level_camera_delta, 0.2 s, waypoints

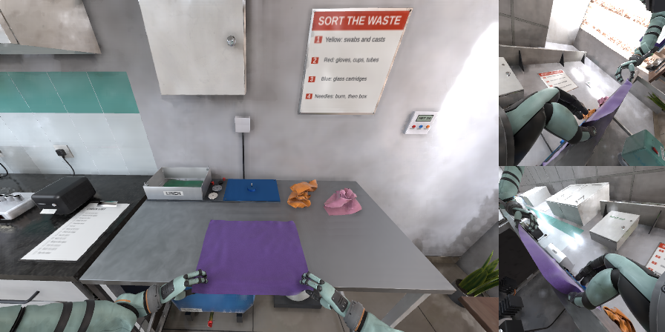R 178 589 266, -54 63 56, -44 -78 45, 23, tips 12 22 104, 18 57 105, 3 58 105. L -153 589 273, 70 60 38, -53 80 -29, 23, tips 13 -22 104, 18 -57 106, 3 -58 105. Base. Head 1 27. Camera 599, 0 50 87, 100 0 0

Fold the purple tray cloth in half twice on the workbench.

R502500497497500497492t500504500i500495500m500495500 L497501499499500502492t500497500i500505500m500505500 B500500500 E501500
